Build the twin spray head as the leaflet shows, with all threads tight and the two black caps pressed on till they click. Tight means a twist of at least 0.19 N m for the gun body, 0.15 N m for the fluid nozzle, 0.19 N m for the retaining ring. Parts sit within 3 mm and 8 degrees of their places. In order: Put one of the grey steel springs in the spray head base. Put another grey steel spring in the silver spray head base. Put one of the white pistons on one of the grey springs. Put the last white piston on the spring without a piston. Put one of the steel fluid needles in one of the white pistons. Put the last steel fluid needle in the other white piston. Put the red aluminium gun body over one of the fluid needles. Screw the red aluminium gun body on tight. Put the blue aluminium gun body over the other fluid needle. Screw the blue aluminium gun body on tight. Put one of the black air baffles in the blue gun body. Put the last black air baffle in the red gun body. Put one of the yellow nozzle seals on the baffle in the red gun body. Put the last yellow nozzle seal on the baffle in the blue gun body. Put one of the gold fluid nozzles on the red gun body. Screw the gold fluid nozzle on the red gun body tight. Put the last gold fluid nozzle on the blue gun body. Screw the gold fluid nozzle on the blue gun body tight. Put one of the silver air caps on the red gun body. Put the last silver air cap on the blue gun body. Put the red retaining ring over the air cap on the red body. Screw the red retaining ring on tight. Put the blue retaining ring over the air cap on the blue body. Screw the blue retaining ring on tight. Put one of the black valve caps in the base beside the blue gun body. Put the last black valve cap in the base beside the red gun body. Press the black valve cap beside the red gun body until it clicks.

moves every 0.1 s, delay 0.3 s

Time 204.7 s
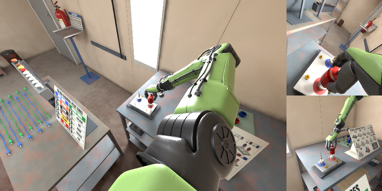C550 R515663379500600499417500555037t515521625i524572625m506572625r490543556e571558338 E448550

R499507500e500508500
hold
hold
hold
R501500502
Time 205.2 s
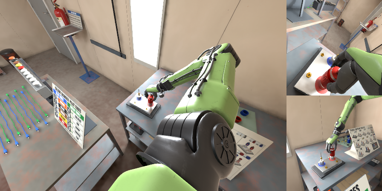C550 R515663379500600499417500555037t515520624i524572625m506572625r490543556e570558338 E448550

R502499502
R501500502
R500500501
hold
hold
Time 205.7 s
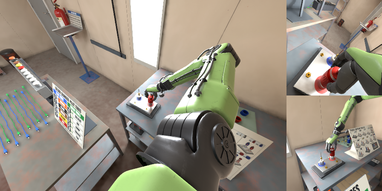C550 R515663380500600499417501555037t515520624i524572625m506572625r490543556e570558338 E448550

hold
R500501500
R500503500
R500503500
hold
hold
